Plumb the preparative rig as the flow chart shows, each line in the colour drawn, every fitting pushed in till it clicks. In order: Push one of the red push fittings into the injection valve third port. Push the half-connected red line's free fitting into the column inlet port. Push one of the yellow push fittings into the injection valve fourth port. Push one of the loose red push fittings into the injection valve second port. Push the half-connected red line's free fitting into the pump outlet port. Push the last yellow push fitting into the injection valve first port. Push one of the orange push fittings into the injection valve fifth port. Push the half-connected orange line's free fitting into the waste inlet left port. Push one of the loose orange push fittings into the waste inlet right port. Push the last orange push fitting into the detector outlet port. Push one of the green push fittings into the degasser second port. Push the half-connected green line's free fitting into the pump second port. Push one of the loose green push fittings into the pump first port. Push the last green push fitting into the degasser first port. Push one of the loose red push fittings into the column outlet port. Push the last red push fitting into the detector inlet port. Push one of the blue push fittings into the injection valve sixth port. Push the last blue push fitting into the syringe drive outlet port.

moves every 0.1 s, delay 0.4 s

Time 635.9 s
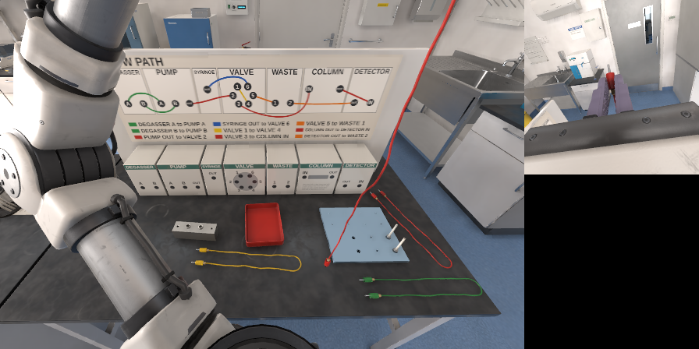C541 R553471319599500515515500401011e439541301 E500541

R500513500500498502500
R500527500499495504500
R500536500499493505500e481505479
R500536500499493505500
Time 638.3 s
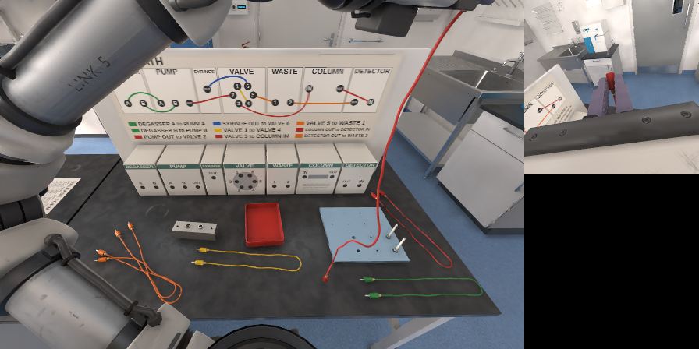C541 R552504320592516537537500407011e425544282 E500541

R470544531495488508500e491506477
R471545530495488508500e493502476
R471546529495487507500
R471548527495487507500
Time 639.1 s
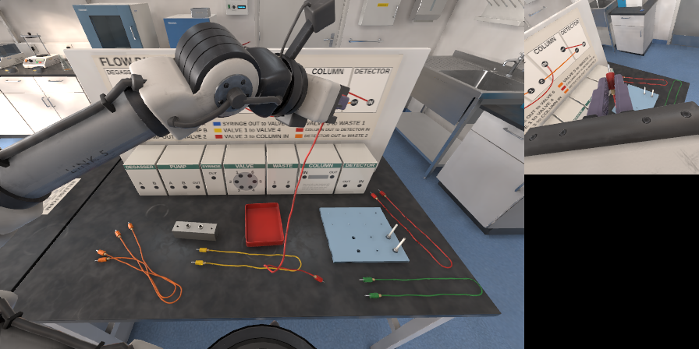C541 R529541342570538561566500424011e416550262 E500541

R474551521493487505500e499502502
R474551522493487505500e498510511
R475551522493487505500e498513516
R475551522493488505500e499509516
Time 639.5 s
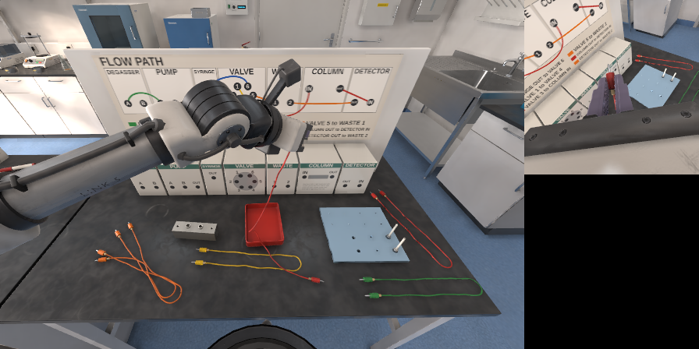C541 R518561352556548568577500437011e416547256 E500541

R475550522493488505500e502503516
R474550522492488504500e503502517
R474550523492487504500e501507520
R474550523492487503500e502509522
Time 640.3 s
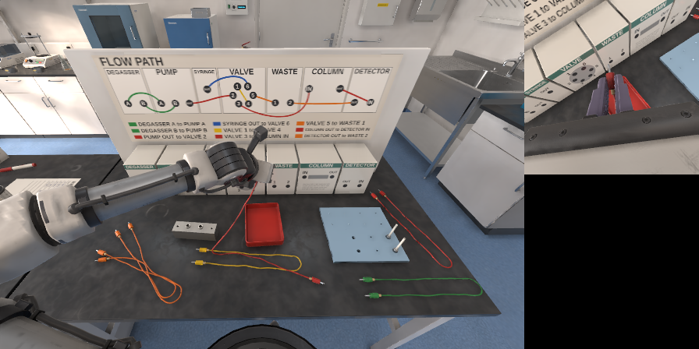C541 R497603370525568569594500467011e416554269 E500541

R479549525492488501500e507520529
R481549526492488501500e509520530
R483545526493489501500
R486542525493490501500
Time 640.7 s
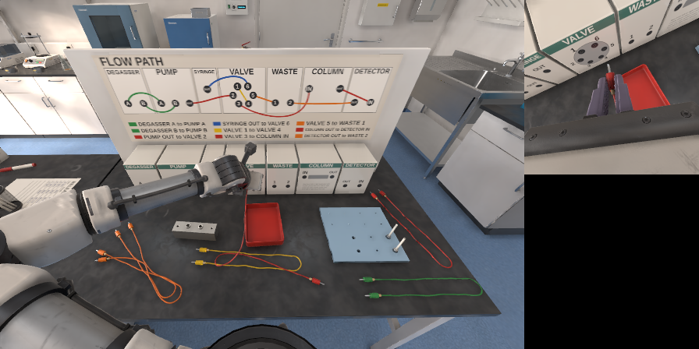C541 R487624379511576564599500483011e417562279 E500541

R490535522495493501500
R495530519e509517518
R498522515500499500500e507513513
R499516511
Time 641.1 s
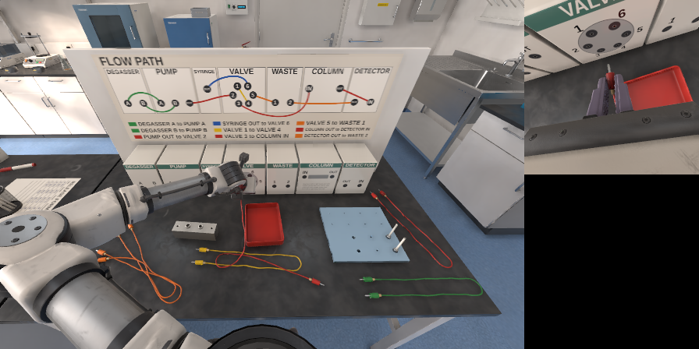C541 R480642390501582557600500498011e421571291 E500541

R499507506
hold
hold
hold
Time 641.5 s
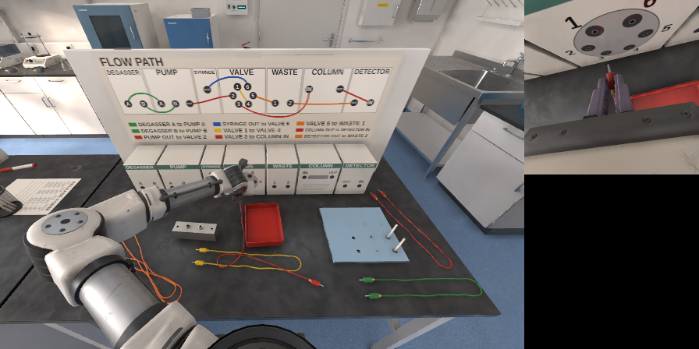C541 R478654396499584555600500502011e424578297 E500541

hold
R500500500
hold
hold
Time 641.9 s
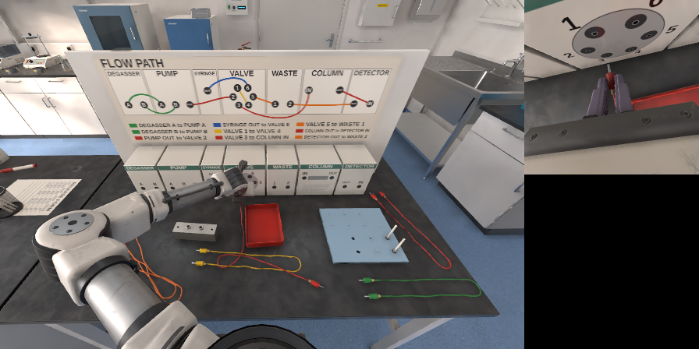C541 R478654397499584555600500502011e425579297 E500541

hold
hold
R500500504
R501500507
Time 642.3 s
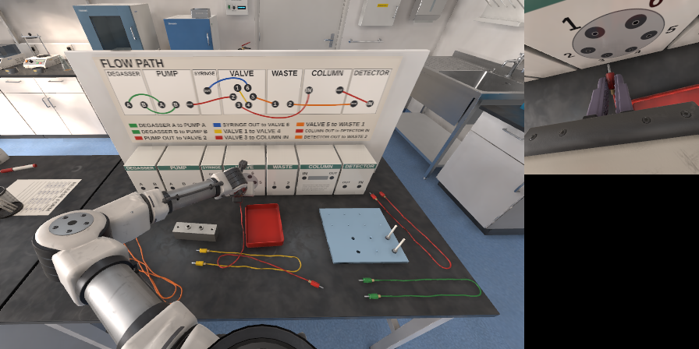C541 R478654397499584555600500502011e425579297 E500541

R501500509
R500500508
R499500508
R500500508
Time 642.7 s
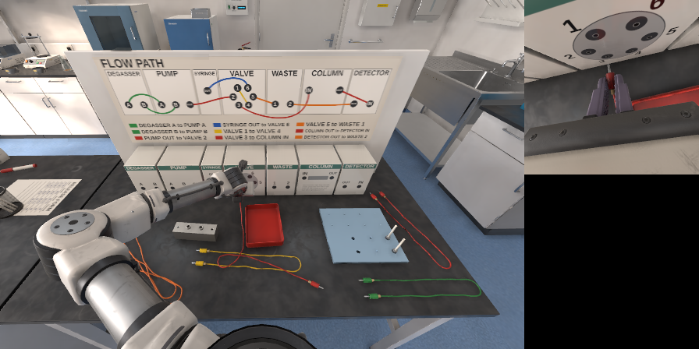C541 R478654398499584555600500501011e425579298 E500541

R500500508
R500500509
R500500510
R500500511
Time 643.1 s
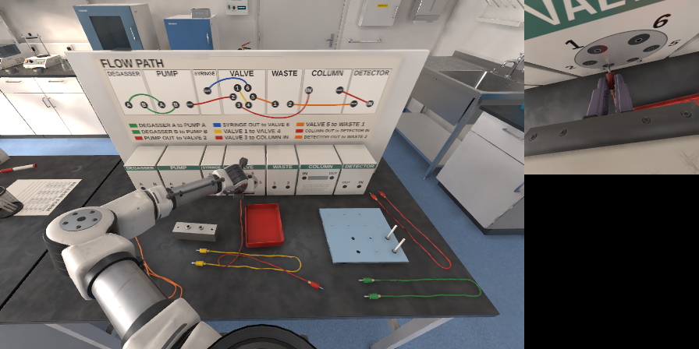C541 R478655401499584555600500502011e427579300 E500541

R500500510
R500499506
R500499503
R500499500e498499497
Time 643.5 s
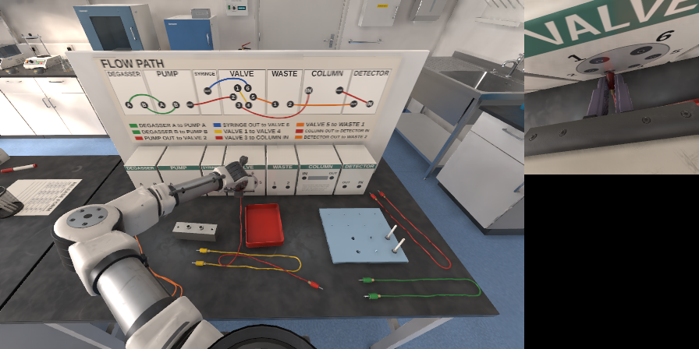C541 R478655404499584554600500502011e428580302 E500541

Re498499498
R500499500
hold
hold
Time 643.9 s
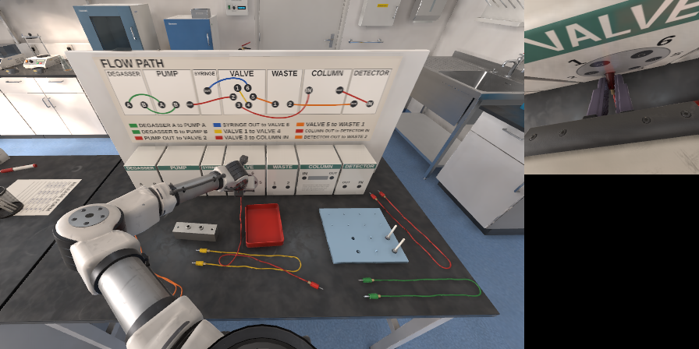C541 R478654404499584554600500502011e428580302 E500541

hold
hold
hold
hold
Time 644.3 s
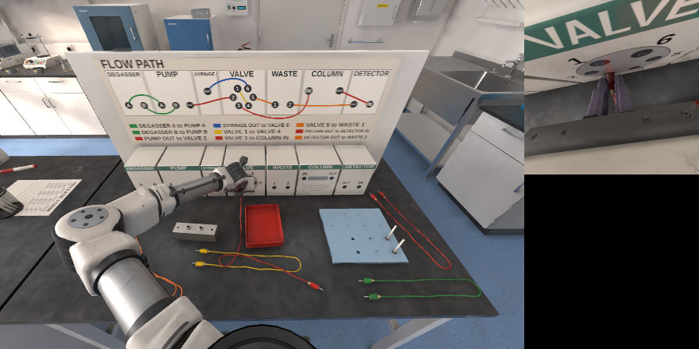C541 R478655404499584555600500502011e428580302 E500541

hold
hold
hold
hold
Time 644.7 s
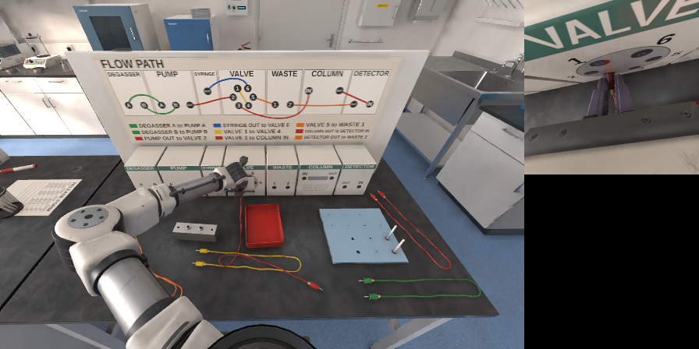C541 R478655404499584555600500502011e428580302 E500541

hold
hold
hold
hold
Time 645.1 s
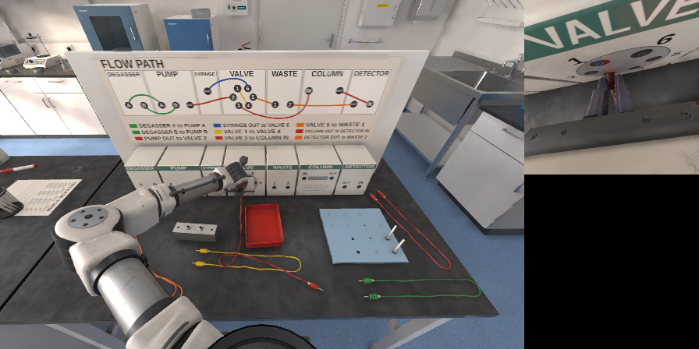C541 R478655404499584555600500502011e428580302 E500541

hold
hold
hold
hold
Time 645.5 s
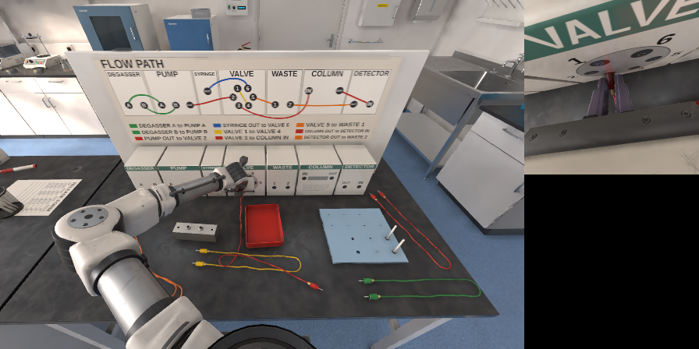C541 R478655404499584555600500502011e428580302 E500541

hold
hold
hold
hold
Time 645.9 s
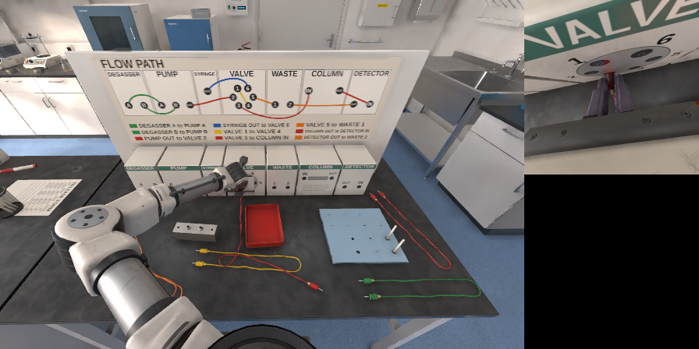C541 R478655404499584555600500502011e428580302 E500541

hold
hold
hold
hold
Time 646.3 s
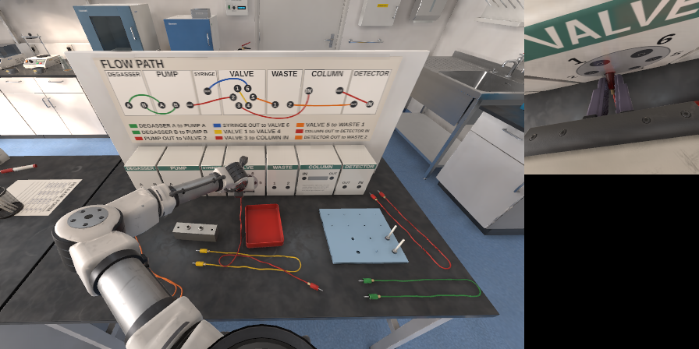C541 R478655404499584555600500502011e428580302 E500541

hold
hold
hold
hold
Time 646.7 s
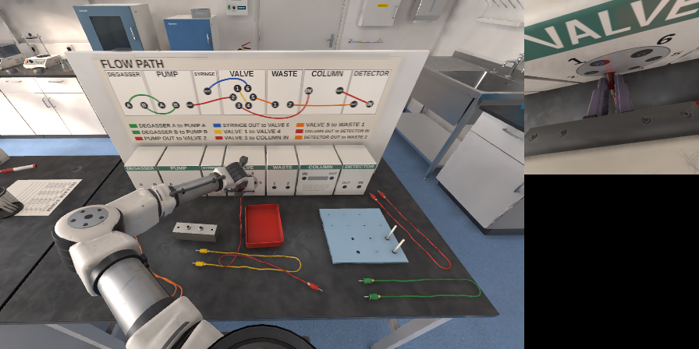C541 R478655404499584555600500502011e428580302 E500541

hold
hold
hold
hold
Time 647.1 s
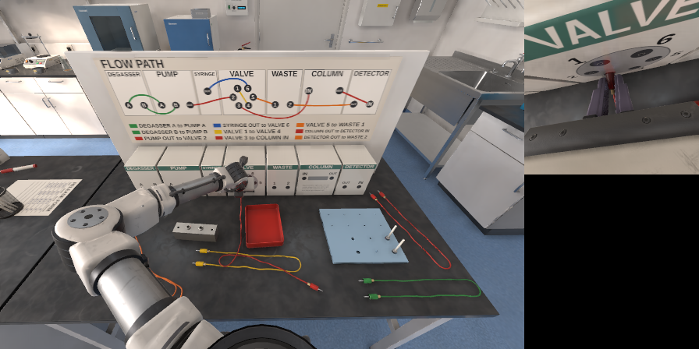C541 R478655404499584555600500502011e428580302 E500541

R500499500501500500515
hold
hold
hold
hold
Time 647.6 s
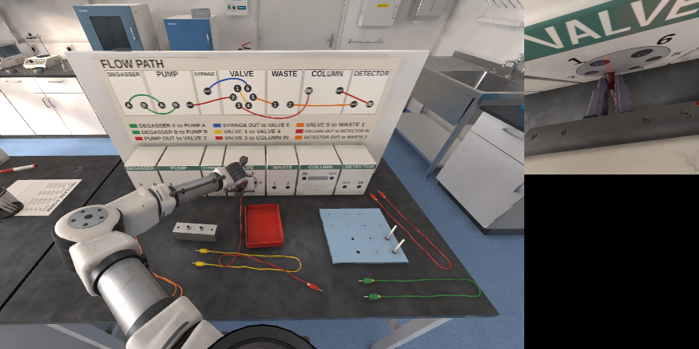C541 R478655404499584555600500502011e428580301 E500541

hold
R500500499
R500493495
R500484489
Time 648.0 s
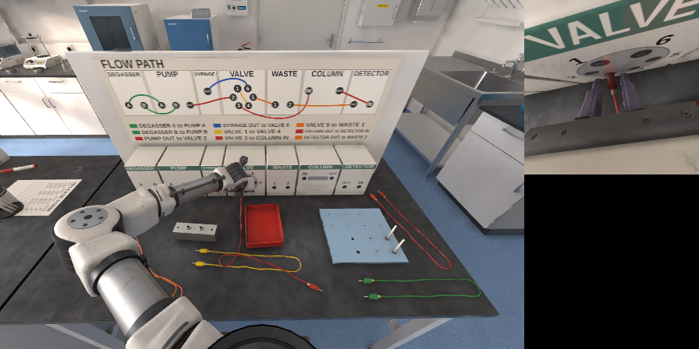C541 R478655404499583555600500502026e427580301 E500541

R500477482500503500500e491482486
R501474478499508500500e488477480
R503476475499514500500e487478476
R508481473499518500500e487483475
R512488472499520500500e488488476
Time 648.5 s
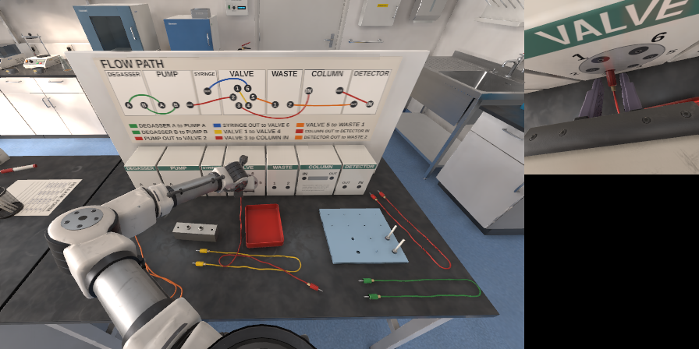C541 R478651401499583555600500501026e425577298 E500541

R515493472499520500500e491493481
R517497472499520500500e493495484
R519498472499520500500e494497486
R519500472499520500500e494498486
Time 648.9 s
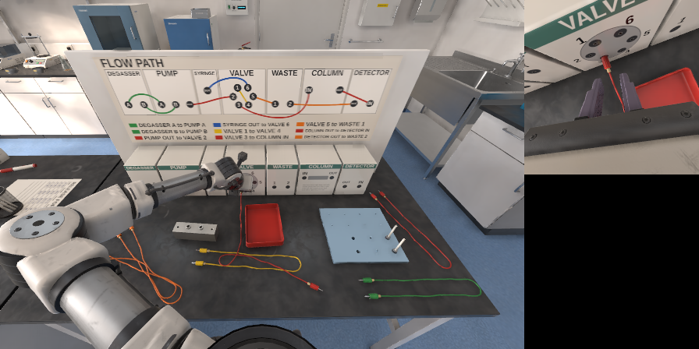C541 R480641390510584554598500481026e420569289 E500541

R520500473500520499500e495501488
R520500473499520500500e496502491
R520500473499520500500e497502493
R520501473499520500500
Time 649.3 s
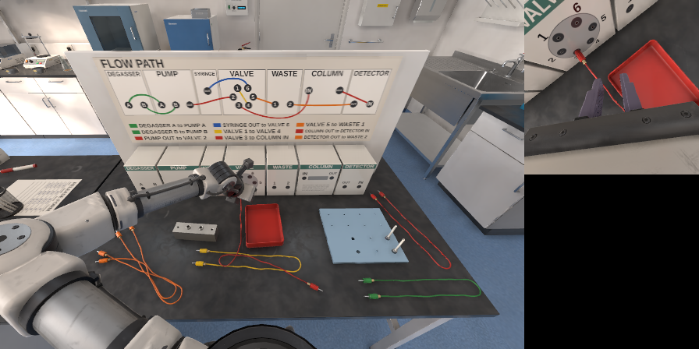C541 R488640379524584548589501454026e418567282 E500541

R520501473500520500500
R520500473500520500500
R520500472499520501500
R520500473499520501500e500505502
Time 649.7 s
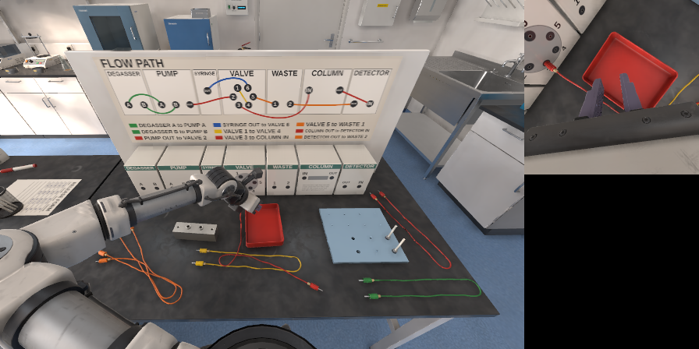C541 R496640368537585539573500431026e416568279 E500541

R521500473499520500500e500505502
R520500474499520500500e500506503
R520501473500520500500e502507505
R521500473500520501500
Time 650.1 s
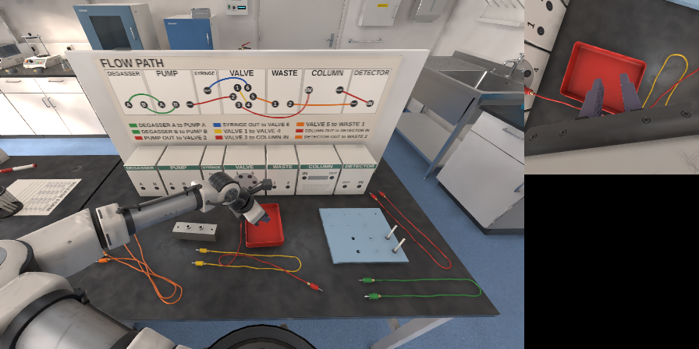C541 R504640356545585527550500414026e415571278 E500541

R521500473500520501500
R521499473499520500500
R520501473499520500500
R520503473500520500500e507504515
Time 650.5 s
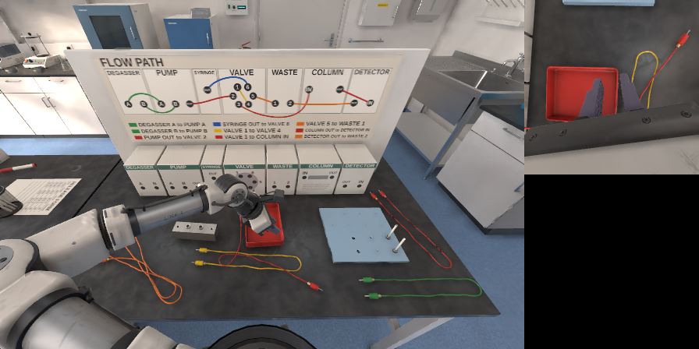C541 R512639345551585513524500403026e416572280 E500541

R519506473500520501500
R518510474500519501500
R518513475500519500500
R517518478500520500500
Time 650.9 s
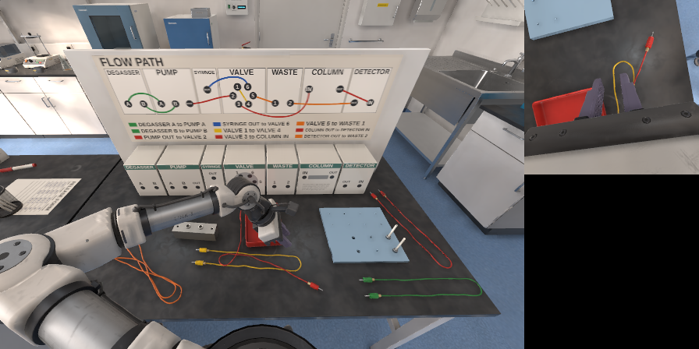C541 R521639334551586498496500400026e418575285 E500541

R514522480500520501500
R511524485500518501500e513511521
R508522489500515500500e512510517
R505515493500510500500
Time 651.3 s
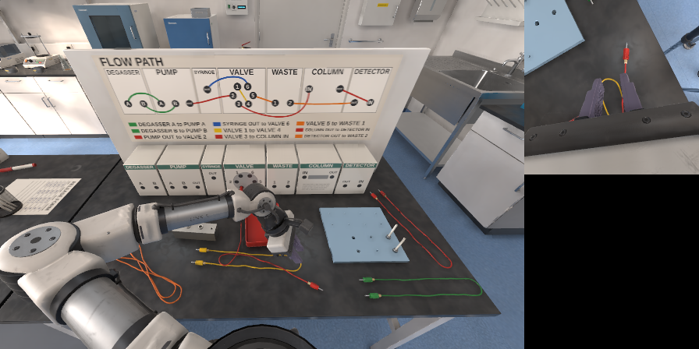C541 R529643324548586484468500405026e422579293 E500541

hold
hold
hold
hold
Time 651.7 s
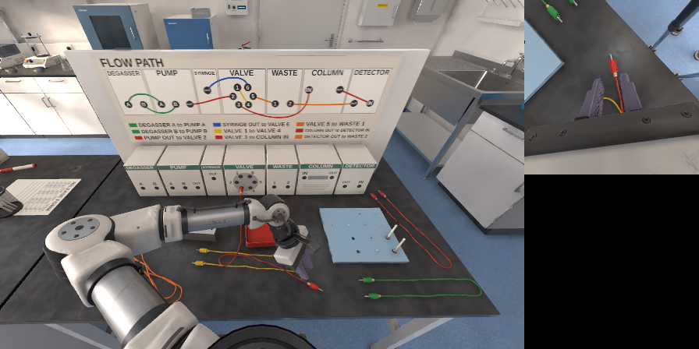C541 R533654318543586473447500415026e426585300 E500541

R504508498500496500500
R508516495500492500500
R510521493500493500500
R510520494500495500500
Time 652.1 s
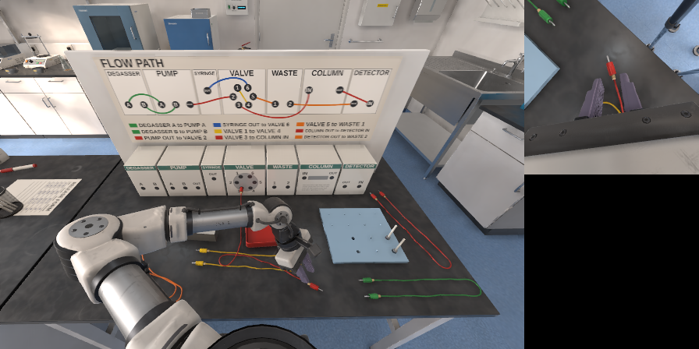C541 R533654318542587472445500416026e427585300 E500541

R508516496
R506511497
R503505499
Re501497502
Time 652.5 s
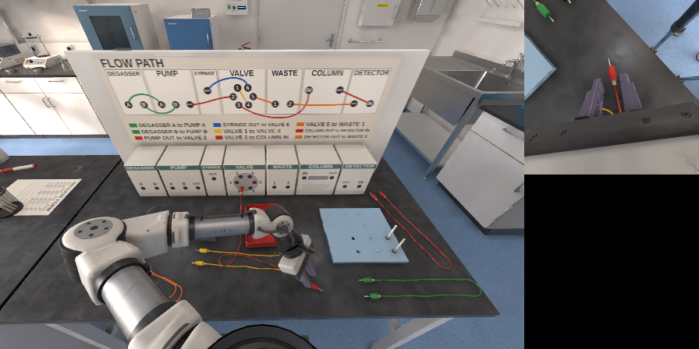C541 R536661316544587476452500412026e428589301 E500541

hold
hold
R500500500500500500474
hold
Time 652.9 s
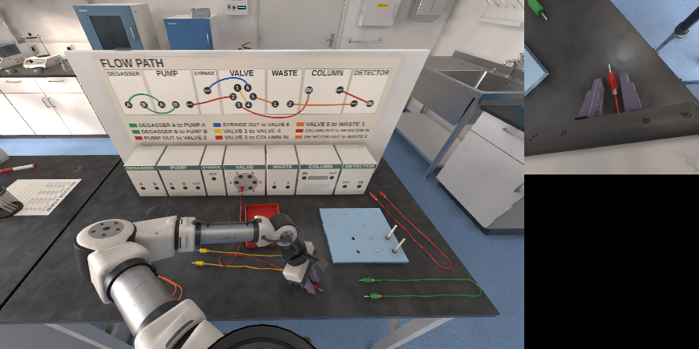C541 R538665315544586476453500412026e429591302 E500541

hold
hold
hold
hold
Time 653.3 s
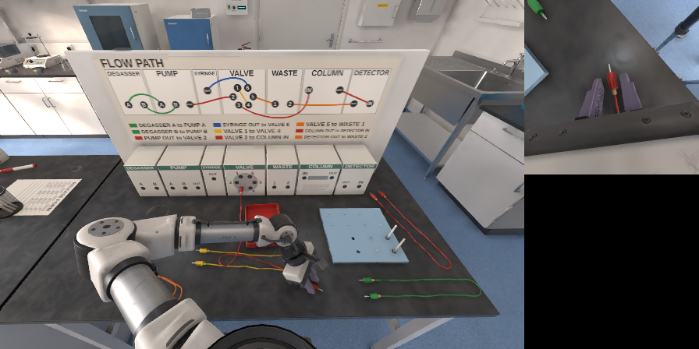C541 R538665315544587476453500412020e429590302 E500541

R500499500
R500494500
R500486500
R500479500
R501474500
R501475500
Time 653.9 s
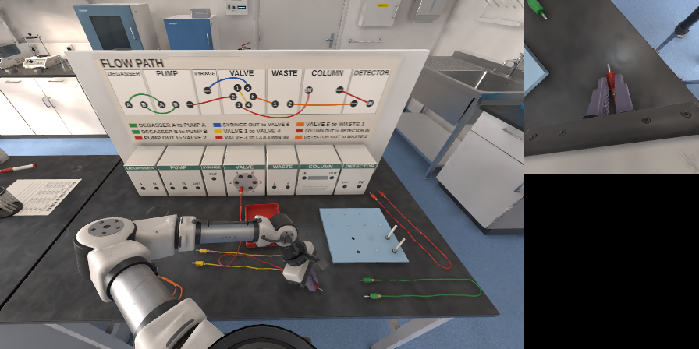C541 R538664315544587476453500412011e429590302 E500541

R500479500e498487499
R500488499
hold
R501500500
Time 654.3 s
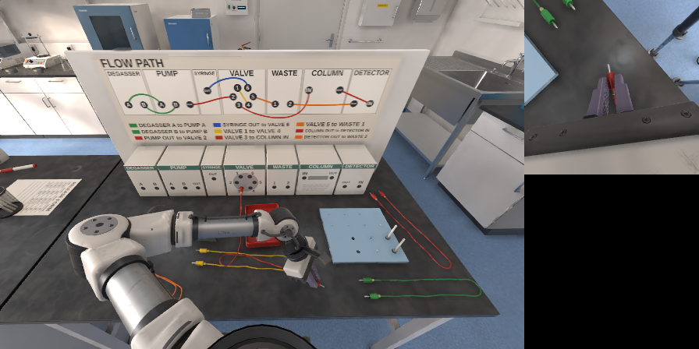C541 R538655315544587477453500412011e428585302 E500541

hold
R500498501500499500500
R500491505500493500500
R500483510500486500500
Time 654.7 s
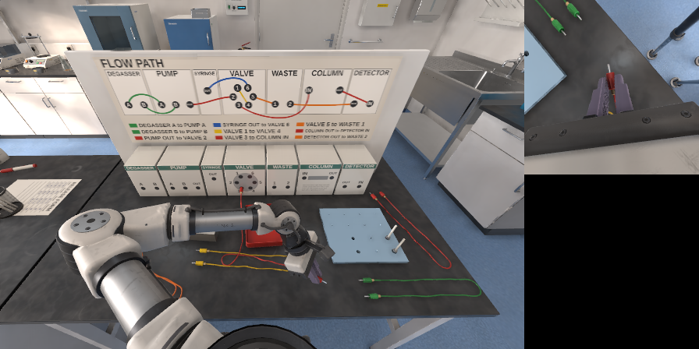C541 R538651315544587477453500412011e428583302 E500541

R500480515500482500500
R500481519500481500500
R501484522500481500500e497486496
R501487524500480500500e499485498
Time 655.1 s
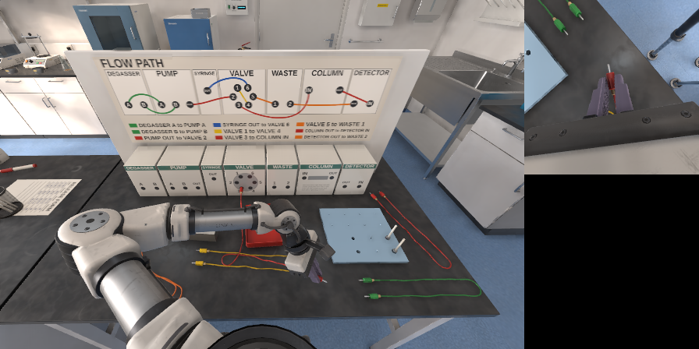C541 R538649316546587479459500409011e427581300 E500541

R501491525500480500500e501487500
R501493526501481500500e502490502
R501495526501481500500e503490503
R501496527500481500500e504491505
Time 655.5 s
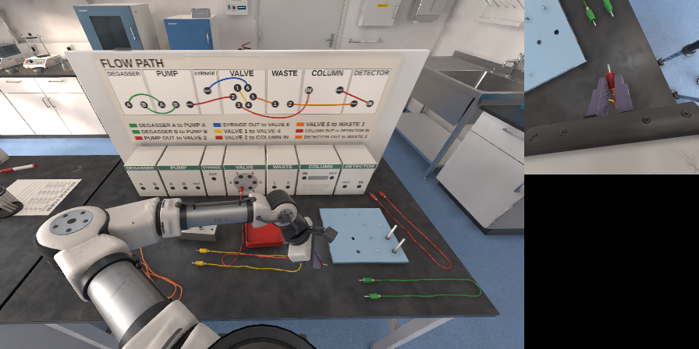C541 R539641324549587492485500401011e426575299 E500541

R502498527500481499500e505493506
R502497527500481500500
R501499526500481500500
R501498527500481500500
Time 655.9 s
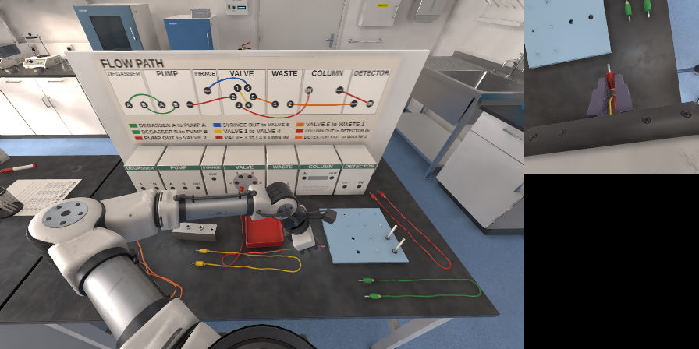C541 R539639335549587506513500401011e427571300 E500541

R501498527501481500500
R501497527501480500500e510495511
R501498526500480500500e511496512
R501498526500481500500e513496513
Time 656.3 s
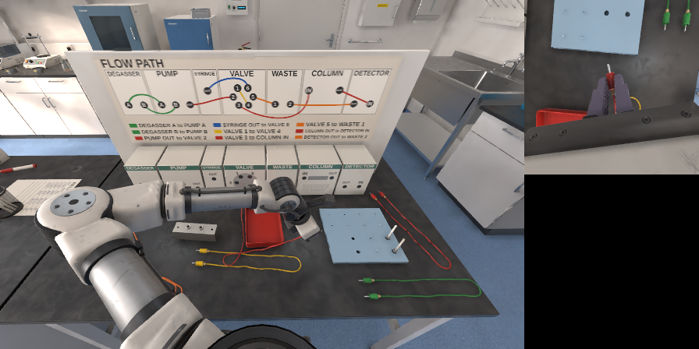C541 R539638346546587519538499408011e430570303 E500541

R502498527500481500500
R502497527500481500500
R502497526500481500500
R501498526500481500500
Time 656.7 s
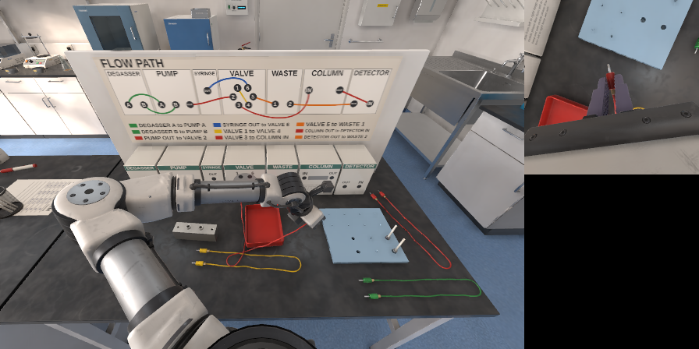C541 R540637357539587531562500422011e434568308 E500541

R501499526501481500500
R502498527501481500500e520498516
R502498527500480501500e522497517
R502498527500480501500e524497517
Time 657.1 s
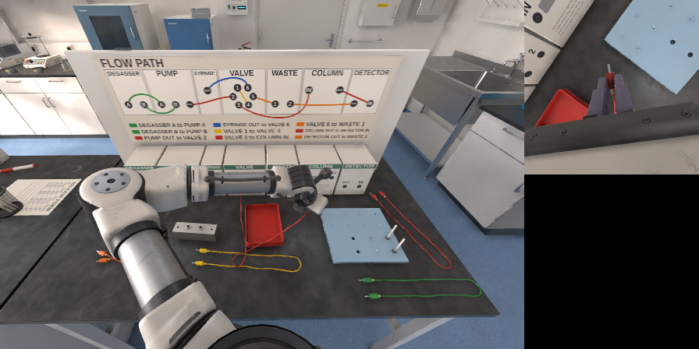C541 R540636366531587539579499439011e439568313 E500541

R502498526500481500500e522500515
R501498527500481500500e522500514
R501498527500481500500e523501514
R501500527501482500500e525502514
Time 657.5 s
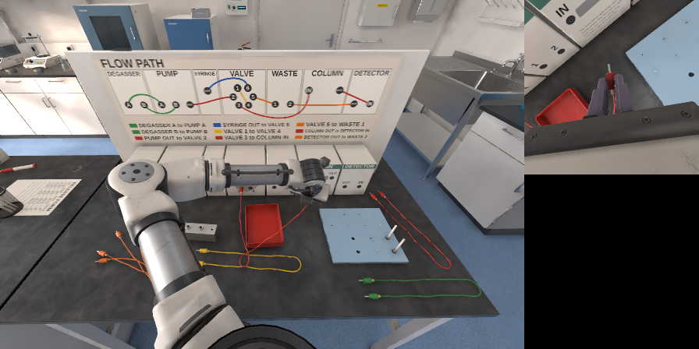C541 R541636379517587547594500466011e449568321 E500541

R501506524501487500500
R500514520500493500500
R499516516500497500500
R499514511
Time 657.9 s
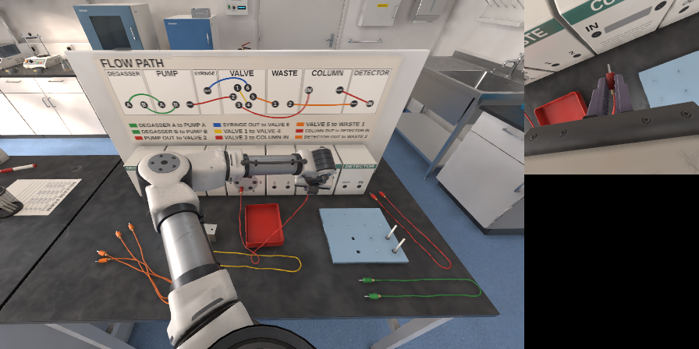C541 R542635390504587549600500492011e458569327 E500541

R499507506
hold
hold
hold
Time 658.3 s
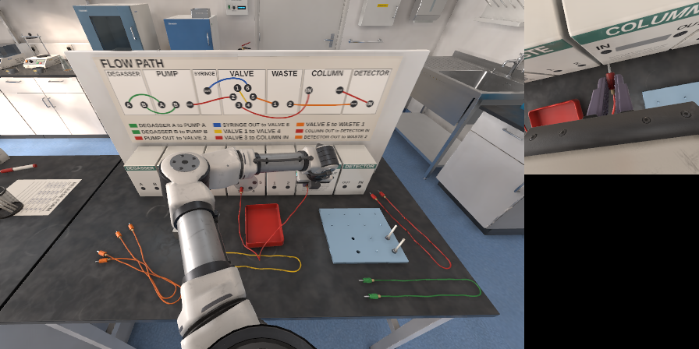C541 R542640397499587550600500502011e462573329 E500541

R500500504
R500500507
R501500509
R501500508
R501500507e505498502
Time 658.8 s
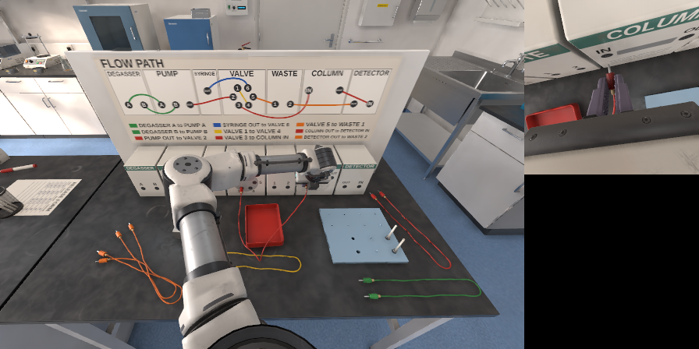C541 R541641398499587550600500502011e462573330 E500541

R500500507
R500500508
R500500510
R500500510
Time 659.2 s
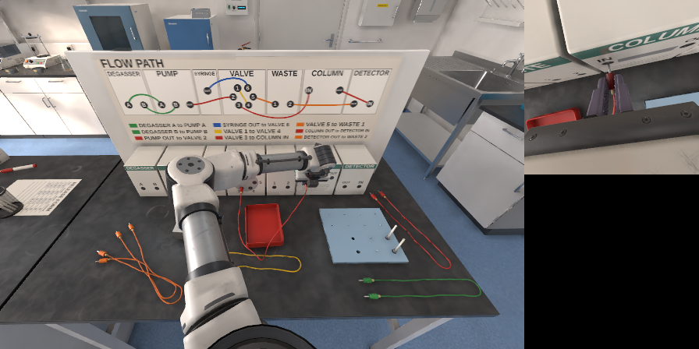C541 R541641402499587550600500502011e464574330 E500541

R500500512
hold
hold
R500500504
